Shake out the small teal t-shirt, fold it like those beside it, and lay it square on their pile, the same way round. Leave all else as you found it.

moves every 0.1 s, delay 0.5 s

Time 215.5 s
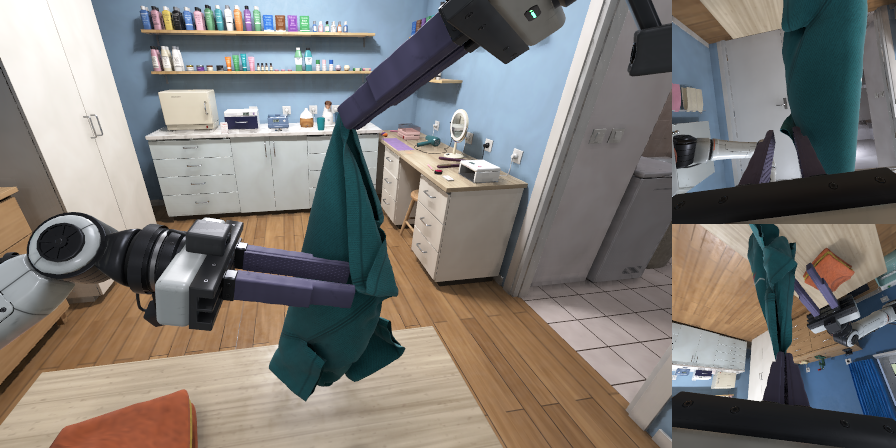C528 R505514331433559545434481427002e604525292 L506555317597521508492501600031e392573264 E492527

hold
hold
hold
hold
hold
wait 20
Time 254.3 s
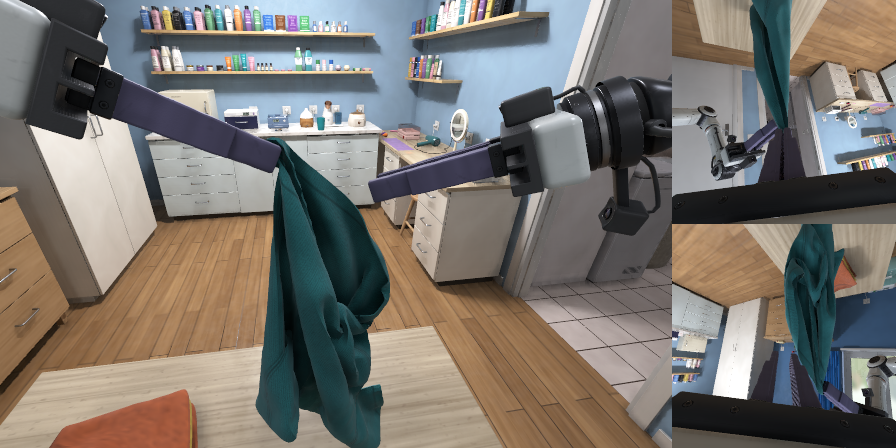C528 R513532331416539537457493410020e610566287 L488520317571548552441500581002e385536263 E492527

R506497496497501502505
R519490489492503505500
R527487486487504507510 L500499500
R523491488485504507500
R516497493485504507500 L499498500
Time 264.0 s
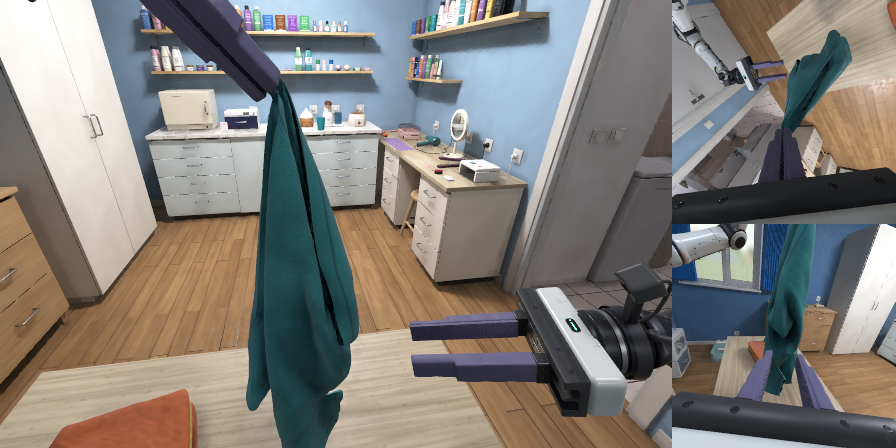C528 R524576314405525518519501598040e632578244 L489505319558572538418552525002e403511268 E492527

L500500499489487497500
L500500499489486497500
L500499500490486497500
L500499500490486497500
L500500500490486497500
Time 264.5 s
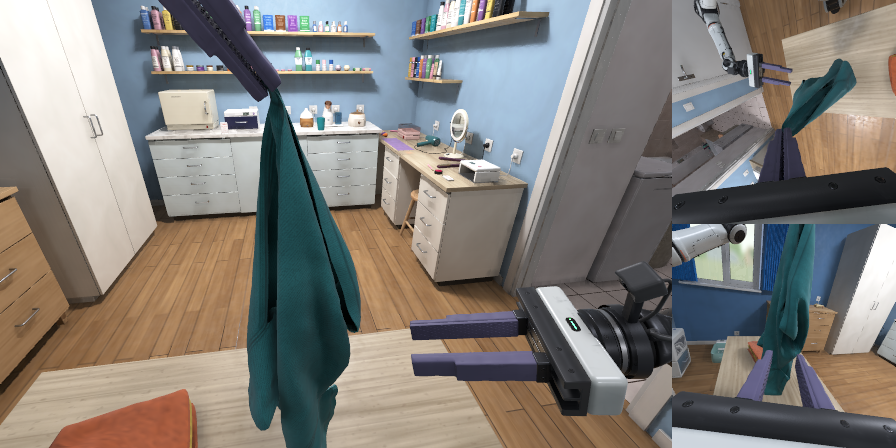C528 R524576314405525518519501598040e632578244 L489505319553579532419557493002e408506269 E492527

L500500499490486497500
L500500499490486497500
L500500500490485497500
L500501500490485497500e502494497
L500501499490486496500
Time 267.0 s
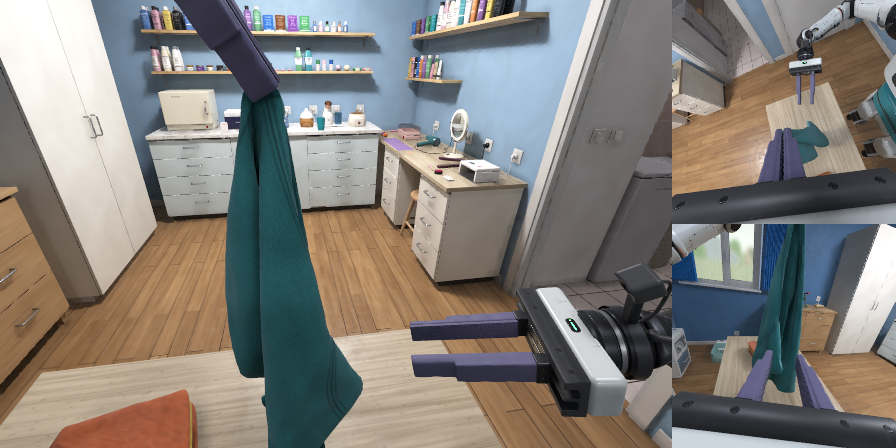C528 R524576314405525518519501598040e632578243 L487506318547585524504526403002e412499266 E492527

hold
hold
hold
hold
hold
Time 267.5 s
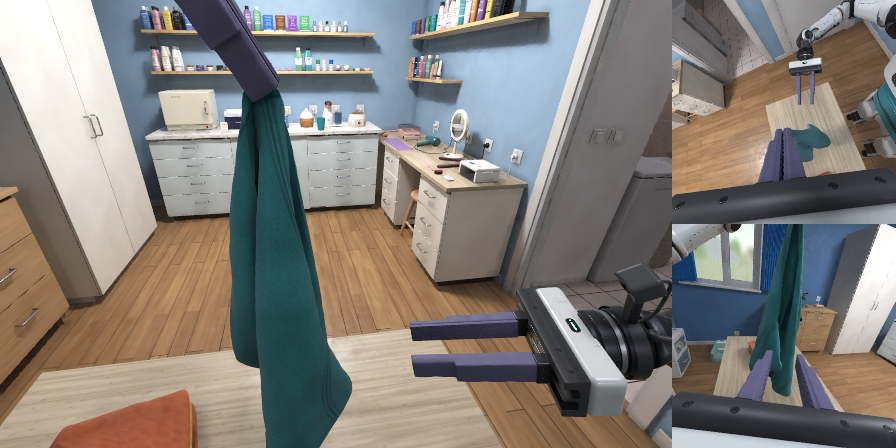C528 R524576314405525518519501598040e632578244 L487506318547585524504526403002e412499266 E492527

hold
hold
hold
hold
hold
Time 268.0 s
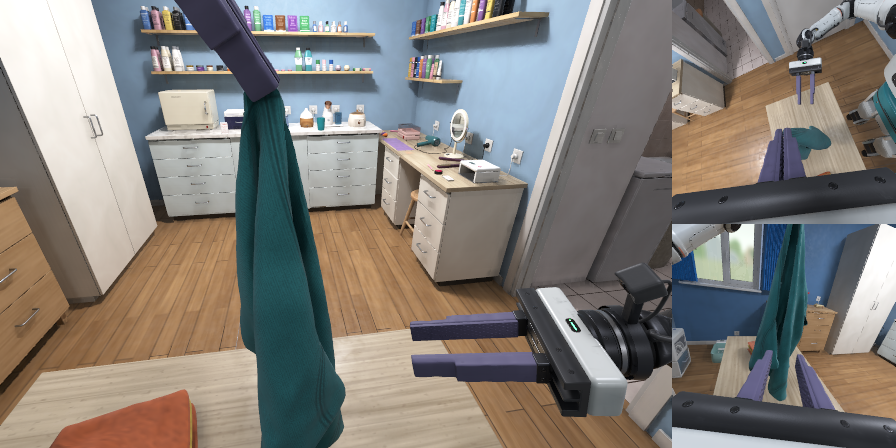C528 R524576314405525518519501598040e632578244 L487506318547585524504526403002e412499266 E492527

hold
hold
hold
hold
hold
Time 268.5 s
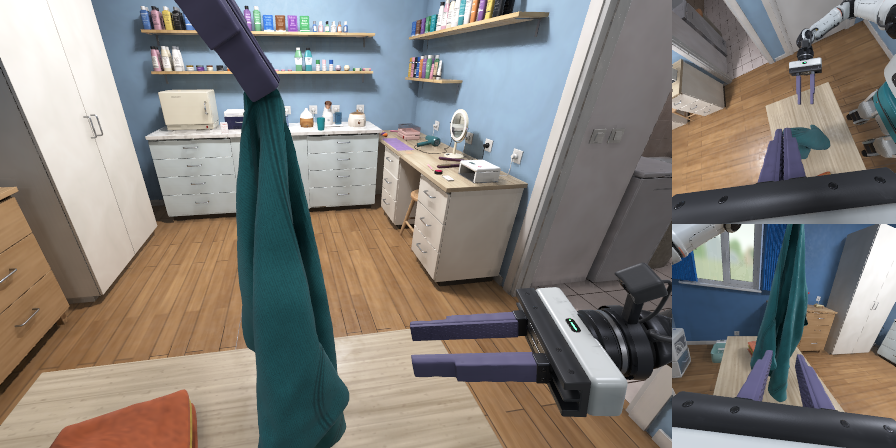C528 R524576314405525518519501598040e632578244 L487506318547585524504526403002e412499266 E492527

hold
hold
hold
hold
hold
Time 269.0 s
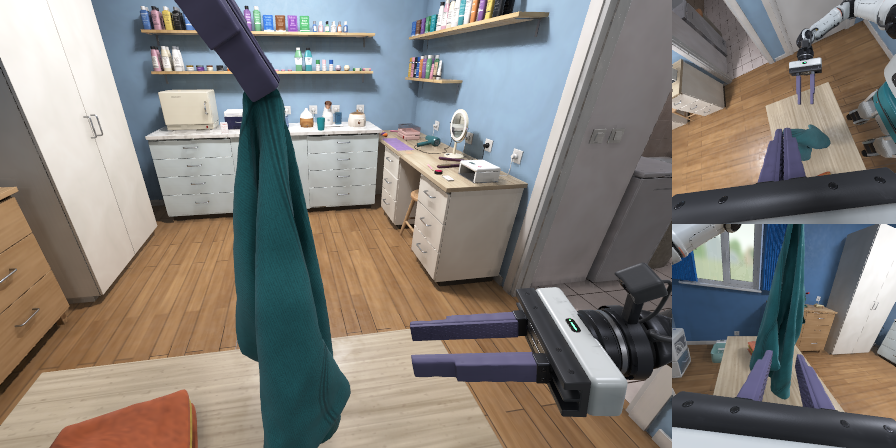C528 R524576314405525518519501598040e632578244 L487506318547585524504526403002e412499266 E492527

hold
hold
hold
hold
hold
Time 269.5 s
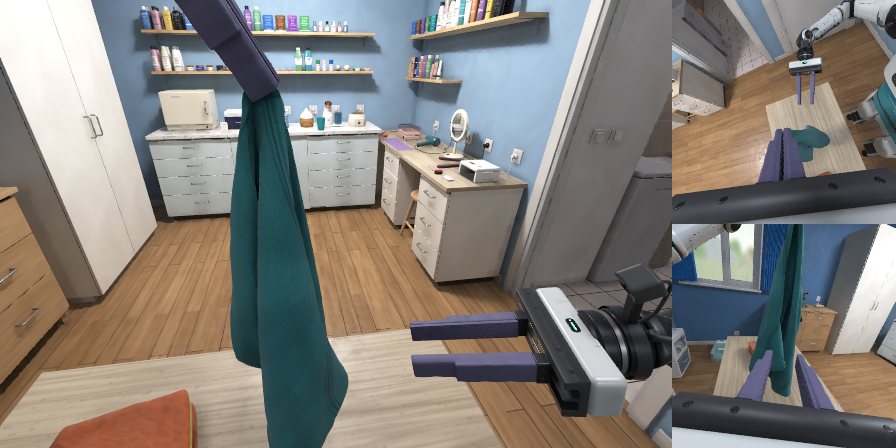C528 R524576314405525518519501598040e632578244 L487506318547585524504526403002e412499266 E492527

hold
hold
hold
hold
hold
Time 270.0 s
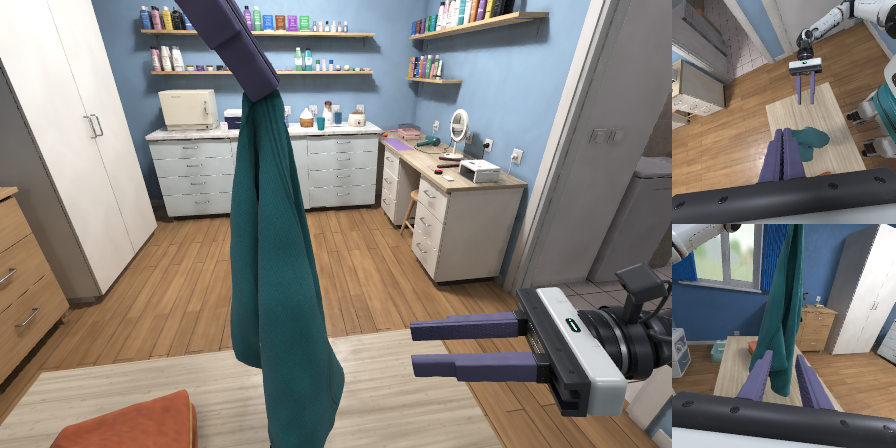C528 R524576314405525518519501598040e632578244 L487506318547585524504526403002e412499266 E492527

hold
hold
hold
hold
hold
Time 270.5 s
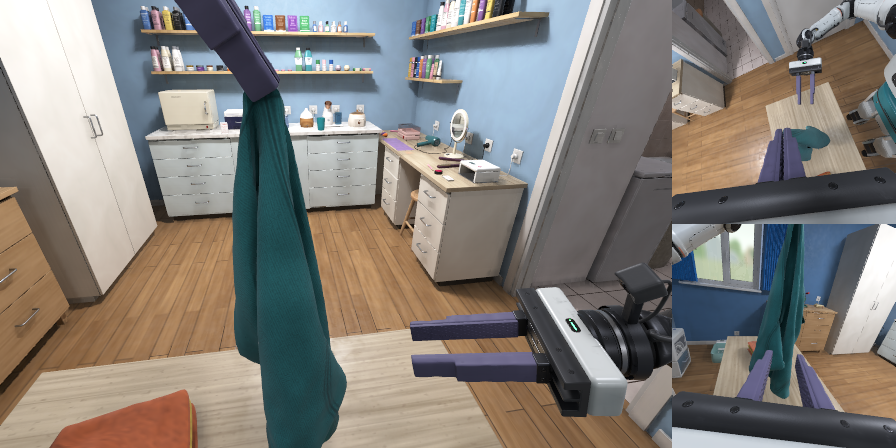C528 R524576314405525518519501598040e632578244 L487506318547585524504526403002e412499266 E492527

hold
hold
hold
hold
hold
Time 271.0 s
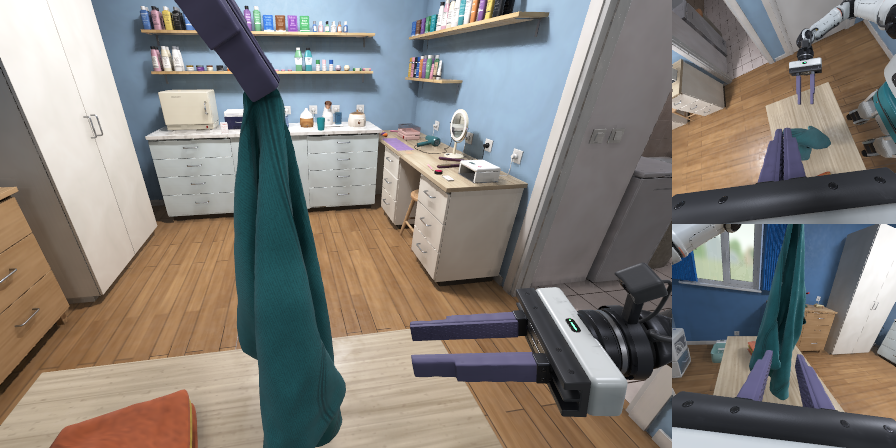C528 R524576314405525518519501598040e632578244 L487506318547585524504526403002e412499266 E492527

hold
hold
hold
hold
hold
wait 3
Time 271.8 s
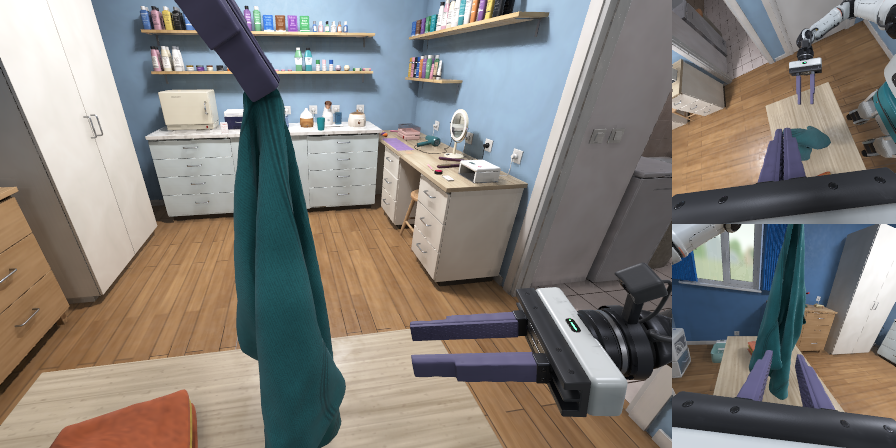C528 R524576314405525518519501598040e632578244 L487506318547585524504526403002e412499266 E492527

hold
hold
hold
hold
hold
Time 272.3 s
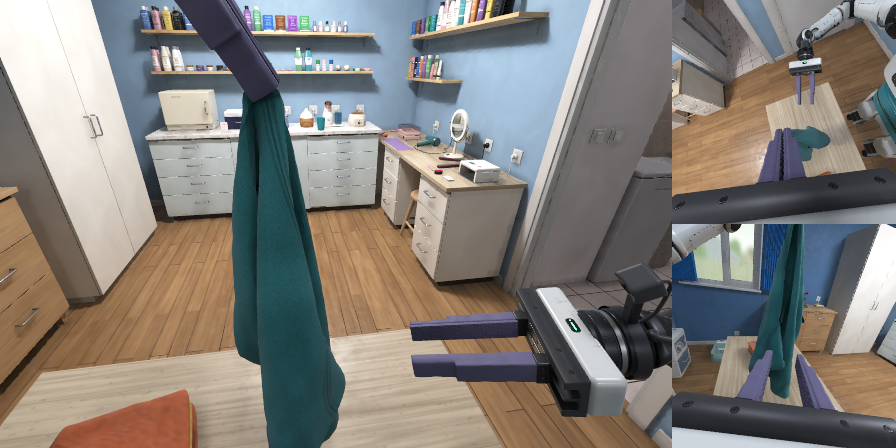C528 R524576314405525518519501598040e632578244 L487506318547585524504526403002e412499266 E492527

hold
hold
hold
hold
hold
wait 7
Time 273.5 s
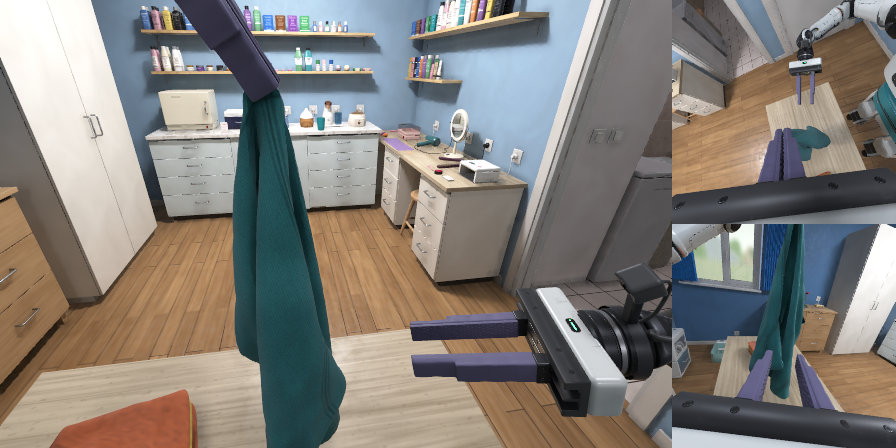C528 R524576314405525518519501598040e632578244 L487506318547585524504526403002e412499266 E492527

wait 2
R498499508500498501503
R495498517500496501496
R493497525500494501500 L500500500
R491497529500493501492
R489497528500493502500
R487497526500493502488
R485497522500493501500
R484497518500494501500
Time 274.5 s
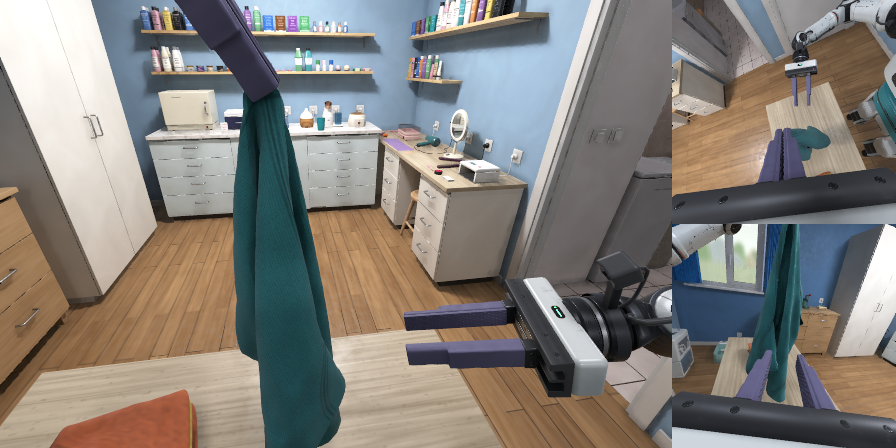C528 R523576318404524515516501599041e630580249 L487506318547585525504526403002e412499266 E492527

R479497514500494501500
R474497512500494501500
R472498510500495501500
R474498507500495501503
R480498504500496501500
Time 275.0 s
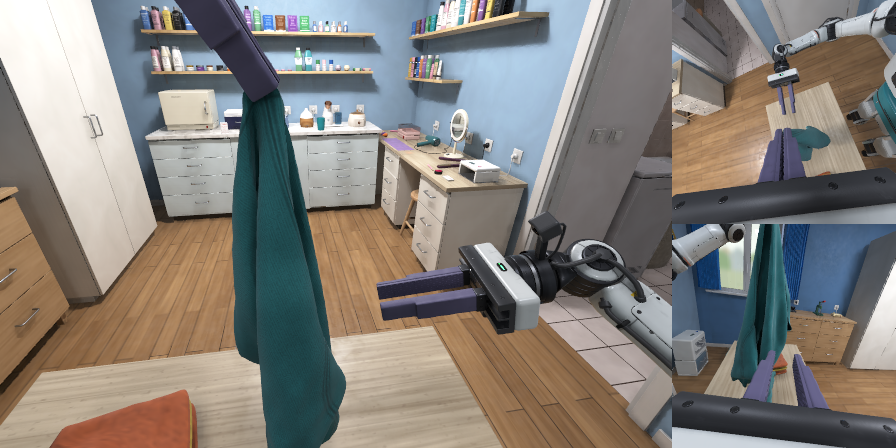C528 R516574333402520499500502600031e616586269 L488506318547585525504526403002e412499266 E492527

R486499503501498501500
R492500501
R497500500500500500495
hold
hold
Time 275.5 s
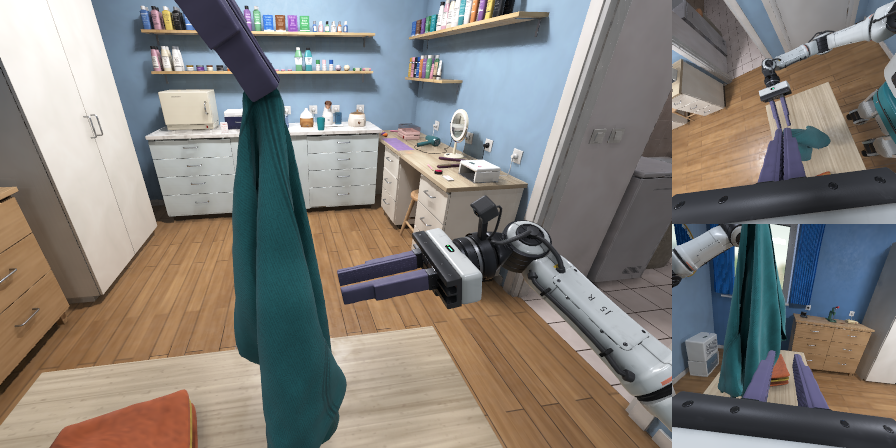C528 R502573338402518488488502599031e601587283 L487506318547585525504526403002e412499266 E492527

R501500500500500500505
hold
hold
hold
R499499501496502499500
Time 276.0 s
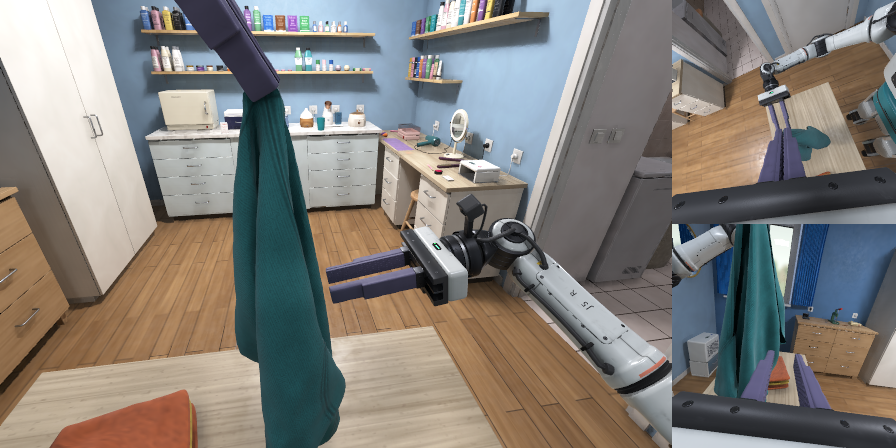C528 R499573338403518486487502599034e598587285 L488506318547585524504526403002e412499266 E492527

R498498502491503498500
R497498502488504497500
R497498503485505496500
R497498503484505496500
R497498503484505496500
R496499503484505496500
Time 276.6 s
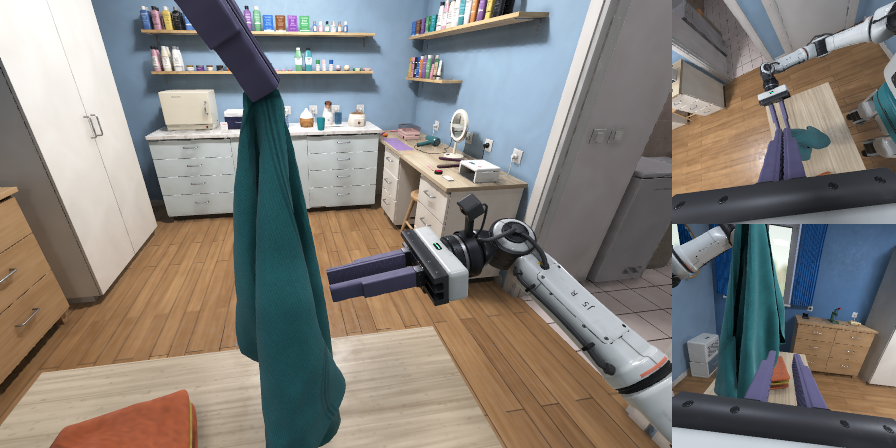C528 R499573339402518487488504599029e598586285 L487506318547585524504526403002e412499266 E492527

R496498502484505496504
R496498502484505496500
R497498502484505496500
R497499502484505495500
R496498502484505495500
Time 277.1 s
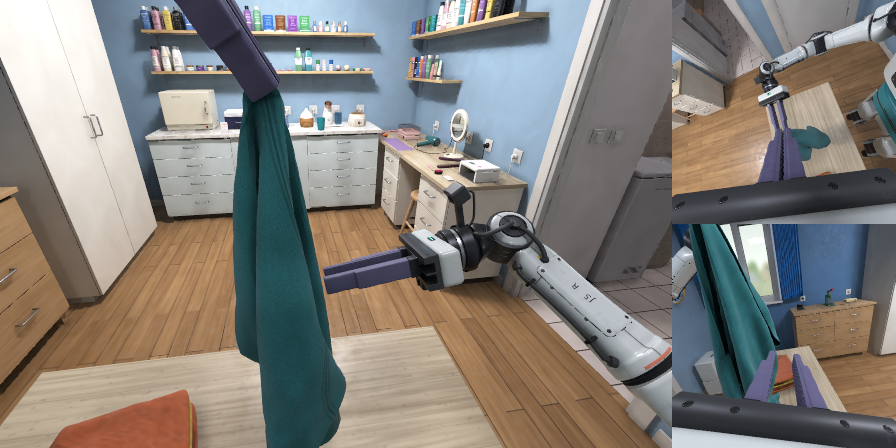C528 R497572340403522490497532595029e599583287 L487506318547585524504526403002e412499266 E492527

R496499501484505496500
R496499501484505496500
R496500501484505496500
R496499501484505496500
R496500500484505496500
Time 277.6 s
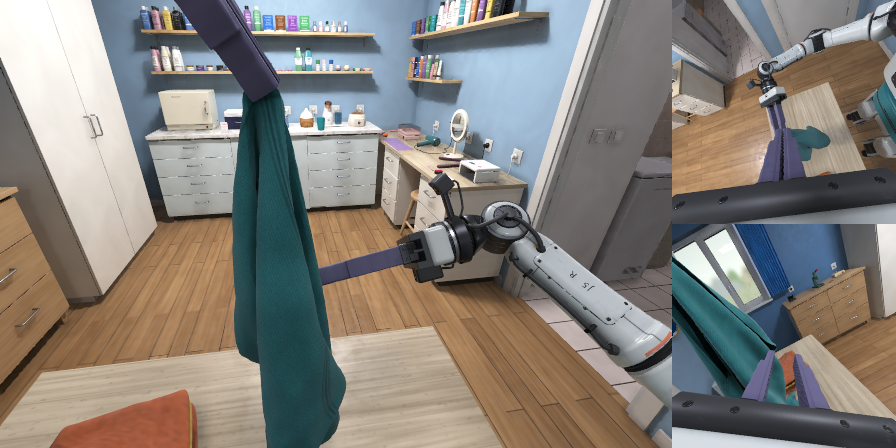C528 R495571341404527492510559580033e600579289 L487506318547585525504526403002e412499266 E492527

R496500499484505496500
R496501499484505496500
R497500500484505496500
R497500499484505496500
R497500498484505495500
